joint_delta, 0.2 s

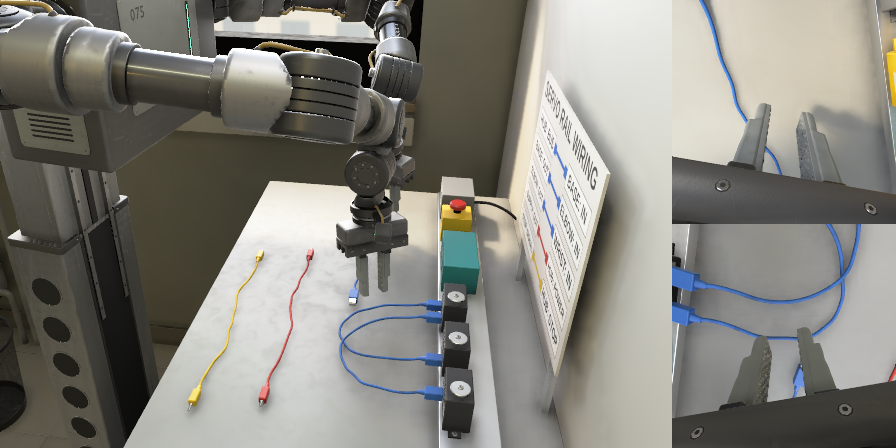R joints 87 -7 -115 84 -72 -6 53, 486 -9 74, 9 -11 -99, -78 -62 0, 25. L joints 87 37 -116 113 -71 -18 53, 446 290 73, 6 12 -99, 92 -39 1, 25. Torso joints 804. Base. Camera 656 -846 681, -24 84 -50, 96 28 1

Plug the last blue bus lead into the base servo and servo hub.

R492451501475486525673500 L499599487528501491563500 B500500500
